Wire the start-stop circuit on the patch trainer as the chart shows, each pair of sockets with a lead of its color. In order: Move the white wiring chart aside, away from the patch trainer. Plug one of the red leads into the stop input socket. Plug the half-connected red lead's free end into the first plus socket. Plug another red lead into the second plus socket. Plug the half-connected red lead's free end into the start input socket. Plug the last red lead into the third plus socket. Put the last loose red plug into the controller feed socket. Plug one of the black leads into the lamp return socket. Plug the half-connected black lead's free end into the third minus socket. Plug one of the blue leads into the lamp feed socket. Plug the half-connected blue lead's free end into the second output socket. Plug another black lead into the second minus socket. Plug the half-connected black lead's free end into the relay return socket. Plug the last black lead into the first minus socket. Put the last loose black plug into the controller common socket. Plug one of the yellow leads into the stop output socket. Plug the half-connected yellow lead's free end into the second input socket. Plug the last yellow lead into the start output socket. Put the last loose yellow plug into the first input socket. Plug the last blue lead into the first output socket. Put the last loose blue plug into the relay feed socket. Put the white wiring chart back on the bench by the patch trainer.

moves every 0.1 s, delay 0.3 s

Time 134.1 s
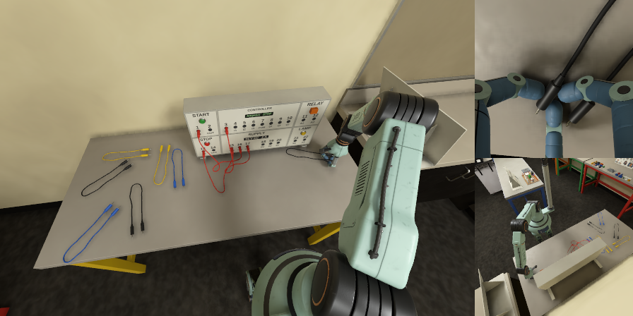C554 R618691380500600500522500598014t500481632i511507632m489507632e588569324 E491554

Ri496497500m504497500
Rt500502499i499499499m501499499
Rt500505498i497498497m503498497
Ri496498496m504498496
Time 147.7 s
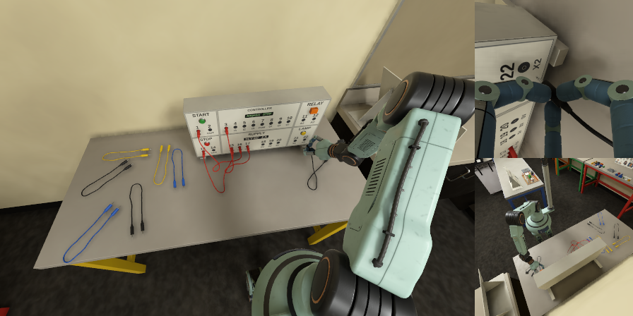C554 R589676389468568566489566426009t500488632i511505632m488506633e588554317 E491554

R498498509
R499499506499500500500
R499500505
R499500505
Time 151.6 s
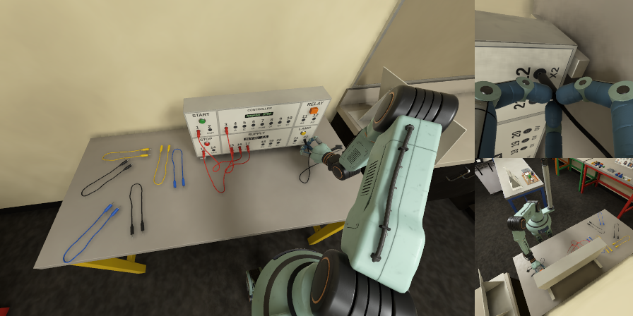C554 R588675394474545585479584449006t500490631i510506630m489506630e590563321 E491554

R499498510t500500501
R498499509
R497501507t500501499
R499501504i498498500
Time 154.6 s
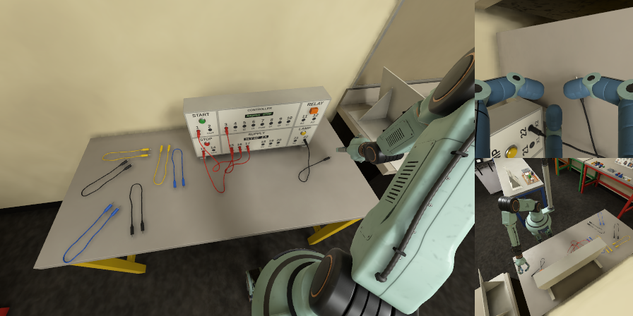C554 R627659374518575564458565436023t500480632i517510632m483510633e588536302 E491554

hold
B500501500
B500504500
R500500500 B499509500
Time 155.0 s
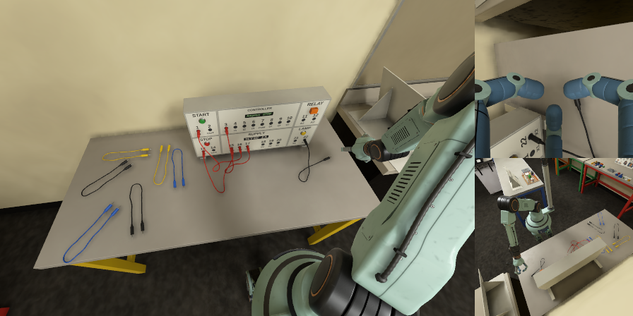C554 R631658374520576562456563436023t500480632i517510632m483510633e589536302 E491554

B499514500
B499519500
B499524500
B499527500
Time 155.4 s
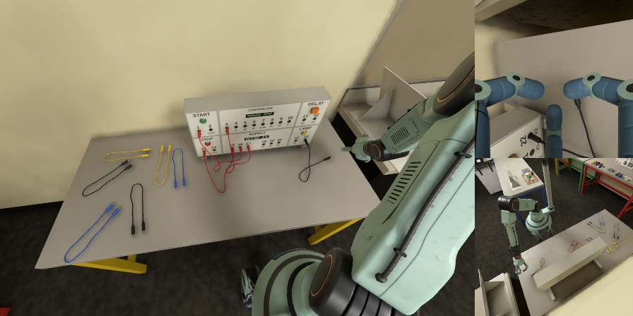C554 R631658374520576562456563436023t500480632i517510632m483510633e588536301 E491554

B499530500
B498533500
B498536500
B498537500
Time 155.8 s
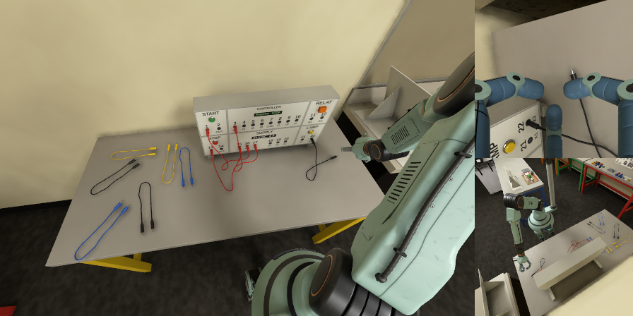C554 R631658374520576562456563436023t500480632i517510632m483510633e588536302 E491554

B498537499
B498537499
B498536500
B498535500
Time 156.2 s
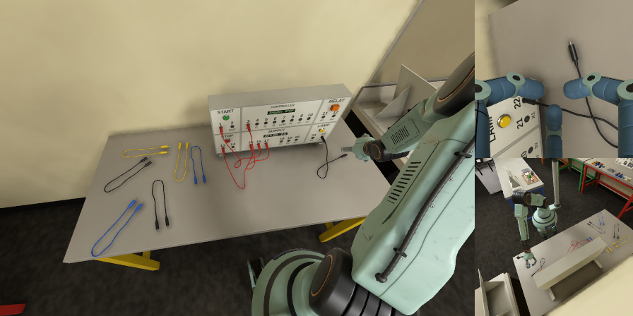C554 R631658374520576562456564436023t500480632i517510632m483510633e589536302 E491554

B498533500
B498531500
B499527500
B499524500
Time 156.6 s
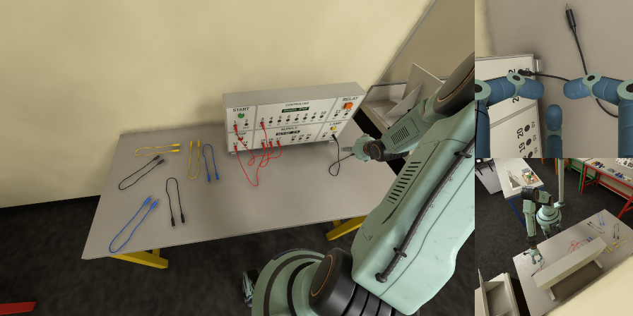C554 R631658374520576562456564436023t500480632i517510632m483510633e589536302 E491554

B499520500
B499515500
B499510500
B500506500
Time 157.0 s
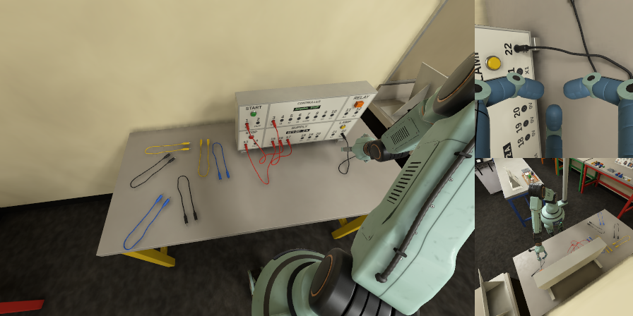C554 R631658374521576562456564436023t500480632i517510632m483510633e589536302 E491554

hold
hold
hold
hold
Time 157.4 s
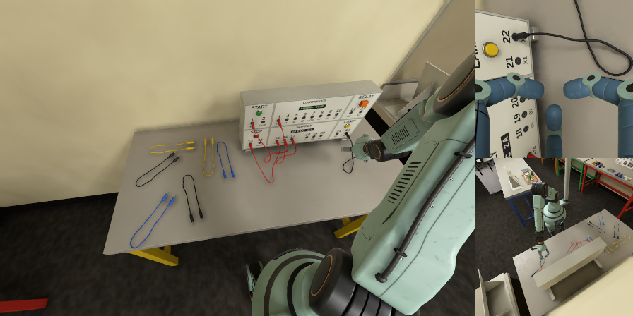C554 R631658374520576562456564436023t500480632i517510632m483510633e589536302 E491554

hold
hold
hold
R507501504500502499500
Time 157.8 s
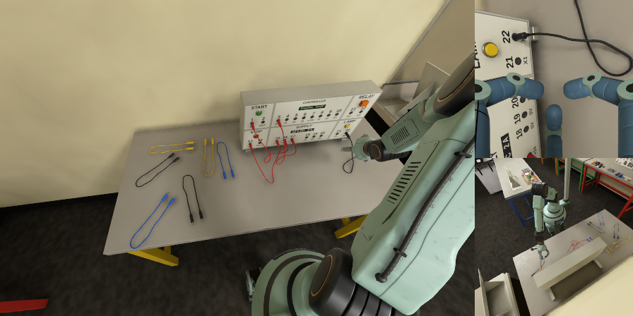C554 R631658374520576562456564436023t500480632i517510632m483510633e589536302 E491554

R516503508499504499500
R524505513497506499500
R531506517496509498500
R539507522494514498500
R543510524492519499500
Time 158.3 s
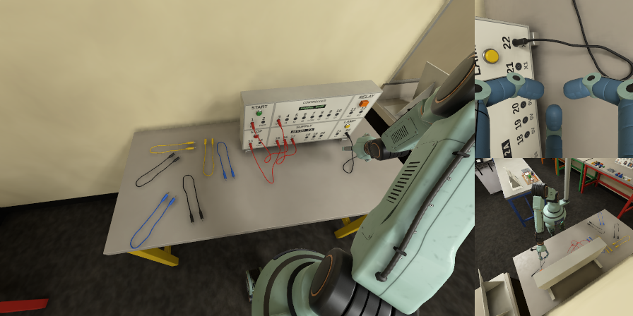C554 R634659375523576561455564437023t500480632i517510632m483510633e590537303 E491554

R545518526492522500500
R544526526492523500500
R535528521494518501500
R520524512496511500500
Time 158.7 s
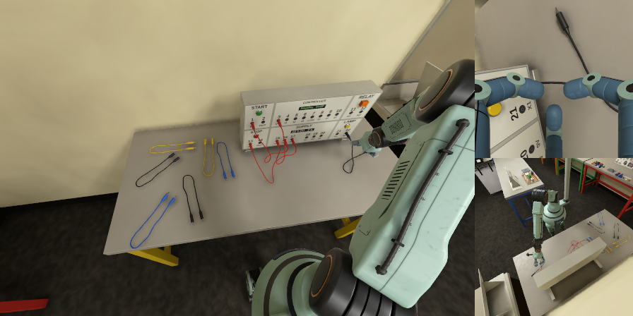C554 R650663384535581548444559442023t500480632i517510632m483510633e593547309 E491554

R509514505
R502505502
hold
hold
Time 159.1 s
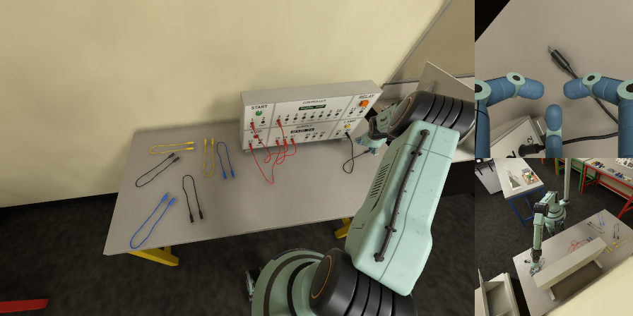C554 R664674391543585530429553453023t500480632i517510632m483510633e597566318 E491554

R510512503500501500500
R519523505500502500500
R518525505501503501500
R513520503501503500500
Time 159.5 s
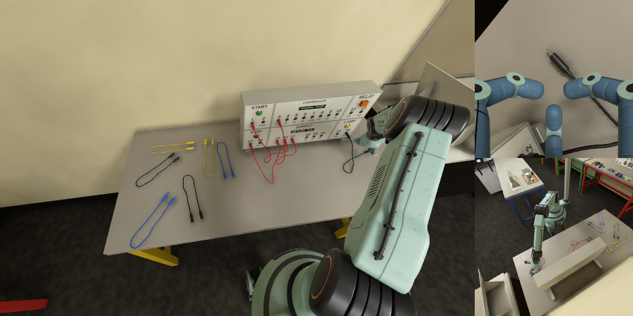C554 R665675392544585529429553453023t500480632i517510632m483510633e598568319 E491554

R507516502
R504515501500502500500
R502512501
R501509500
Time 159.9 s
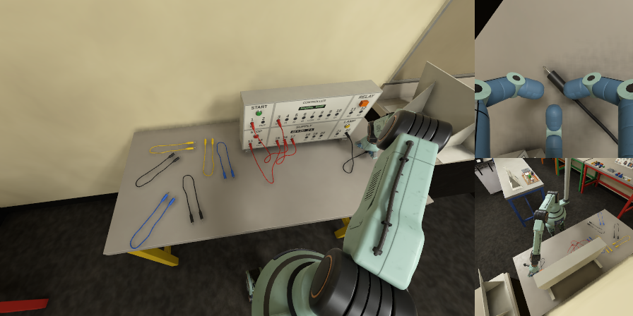C554 R672685393545585528427553456023t500480632i517510632m483510633e601580320 E491554

R500505500
R500505500i500501501m499501501
Ri500502501m499502501
hold
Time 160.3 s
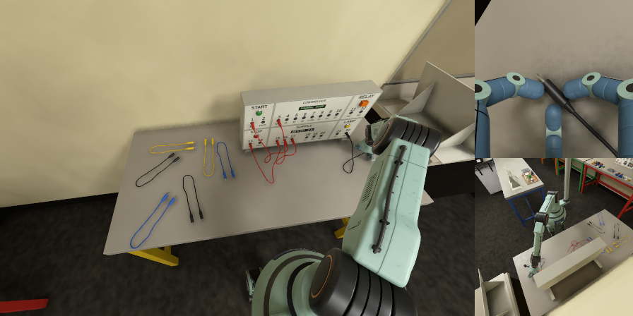C554 R673689394545585527427553457022t500480632i517509632m484509632e602585321 E491554

Ri500503501
Ri500503502m498503502
R501504500t500505500i496500501m503500501
Rm504499501
Rt500505500i496499500
Rt500499500i496499500m504499500
Ri496498500m505498500
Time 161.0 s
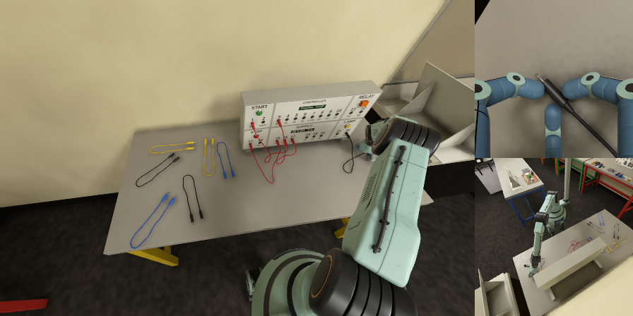C554 R673689394545585527426553457021t500481632i517508632m483508632e603586321 E491554

Ri498500500m502499500
Rt500502500i498500499m502500499
Rt500504498i496500497m504500497
R500503500
R500502499
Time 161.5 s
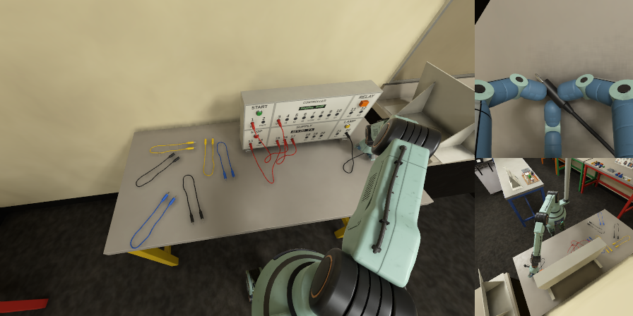C554 R674690394545585527427553457013t500483632i513506632m488505633e603586321 E491554

R499500499t500502500
R499498499i496499498
R498494499
R498491499t500500501
R497488499
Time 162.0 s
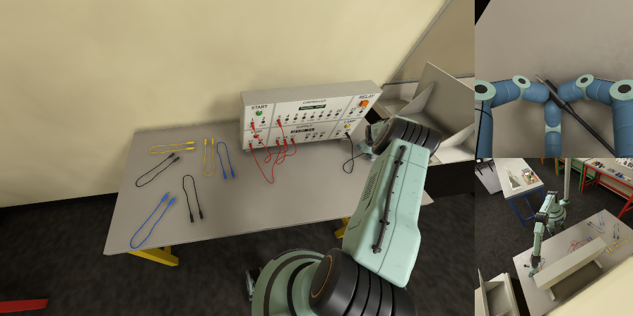C554 R673690394545585527427553457011t500486630i512506632m488506632e602585321 E491554

R497487498i496499497
R497487498
R498491499
hold
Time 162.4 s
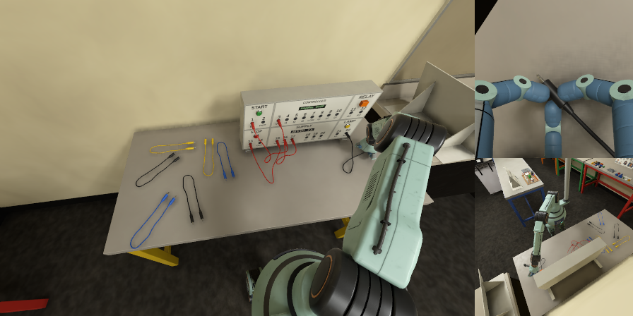C554 R672686393545585527427553457011t500486631i512506632m488506632e602581320 E491554

hold
hold
R498491500501497499500t500501499i494498496m505499497
R494482499501493497500
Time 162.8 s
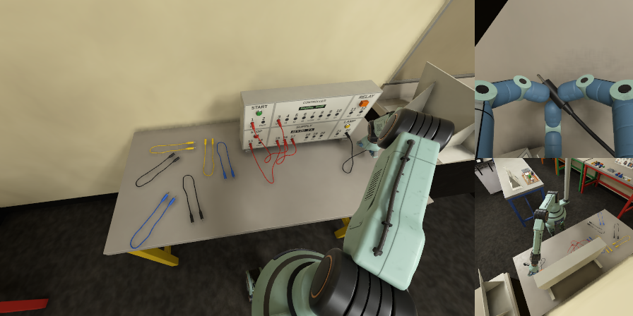C554 R672682393545585527427553457011t500486631i512506632m488506632e601578320 E491554

R485475497501488496500m506499497
R474474495501483496500
R463478491502478497500
R454485487502475498500i493498496
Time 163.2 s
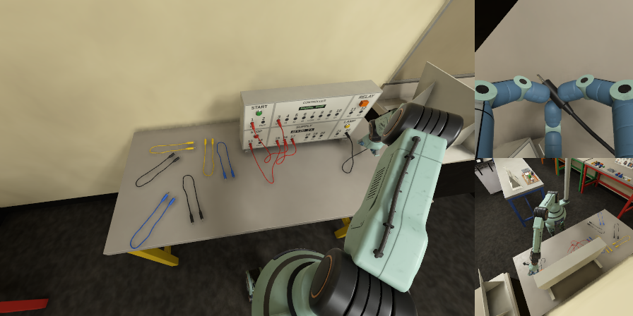C554 R670677393546583531431555453010t500487631i512506632m488506632e600573319 E491554

R445493485503472501500
R438501486503470504500
R434508490504468508500
R436511496506467510500
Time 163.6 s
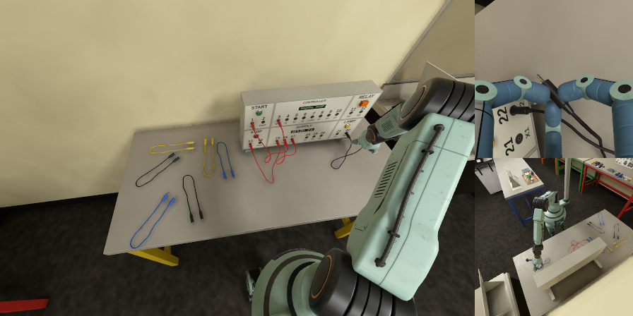C554 R653668390536580548453560435010t500487631i512506632m488506632e595555314 E491554

R444513508507468509500t500500501
R455513519508471508500
R471512523507477506500i493499496
R486509521506485504500m506499496
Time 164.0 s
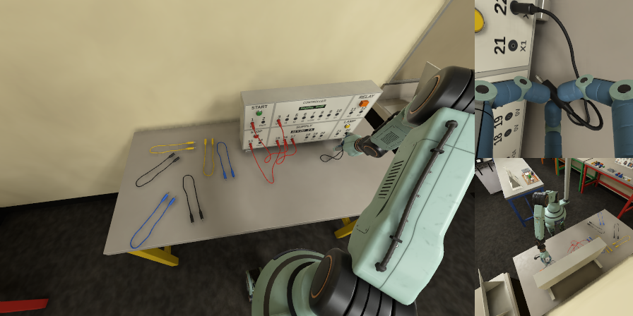C554 R625671387502578563481562424010t500487630i512506632m488506632e593549311 E491554

R495505513504493502500
hold
hold
R501501500i493499495
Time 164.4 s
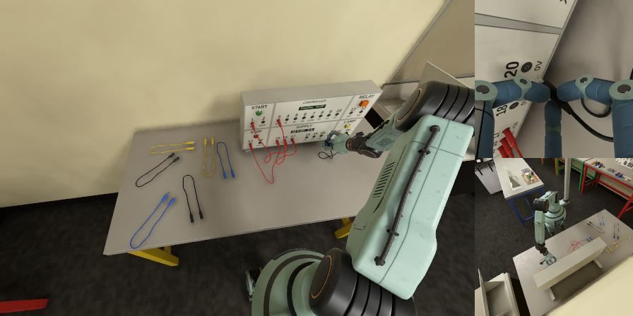C554 R613675396478571566498568426010t500487631i512505632m488506632e595558315 E491554

hold
Ri492499495
R499500503498498499500
R496500508493497499500
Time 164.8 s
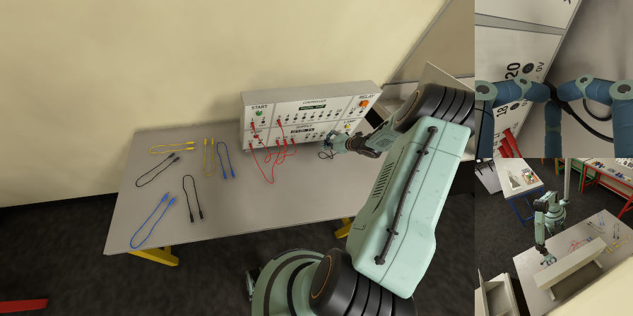C554 R613675396477571567498568427010t500487631i512505632m488506632e596559315 E491554

R495500510493497499500i493500496
R496500510496498499500
R498501507i492499495
R498501505
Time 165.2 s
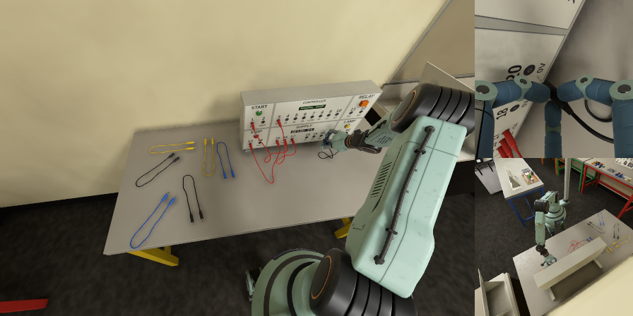C554 R612675398476575562501564423010t500487631i512506632m488506632e595559316 E491554

R498500505
R499499505i492500495
R499500504504501501500t500499500
R499501502510502502500
